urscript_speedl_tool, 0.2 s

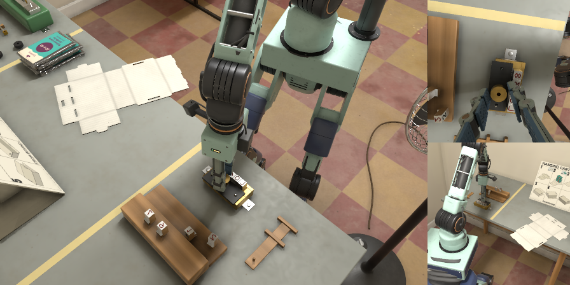R 20 686 436, 0 100 0, 37 0 93, 34. Base. Camera 1557, 0 79 61, 100 0 0

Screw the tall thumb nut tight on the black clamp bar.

speedl(in_tool([0.000, 0.000, 0.000, 0.00, 0.00, 0.00]), a=5)
rq_move(254)
set_base([0.000, 0.000, 0.00])
